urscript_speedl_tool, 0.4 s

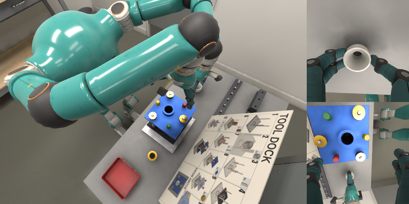R 36 398 244, -13 98 12, -78 -17 60, 126, tips 0 -75 146, 12 74 147, -12 74 147. L 183 596 396, 1 100 0, -61 1 -79, 39, tips 0 28 145, 12 -28 147, -12 -27 146. Base. Camera 634, -5 88 47, 100 6 0

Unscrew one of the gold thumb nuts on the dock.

speedl(in_tool([0.000, 0.000, 0.000, 0.00, 0.00, 0.00]), a=5) # right
rq_move(0) # right
set_thumb([0.000, 0.000, 0.000]) # right
set_index([0.000, 0.000, 0.000]) # right
set_middle([0.000, 0.000, 0.000]) # right
speedl(in_tool([-0.001, 0.002, 0.009, -0.01, 0.00, 0.00]), a=5) # left
rq_move(206) # left
set_thumb([0.000, 0.007, 0.004]) # left
set_index([0.000, -0.005, 0.002]) # left
set_middle([0.000, -0.005, 0.002]) # left
set_base([0.000, 0.000, 0.000])
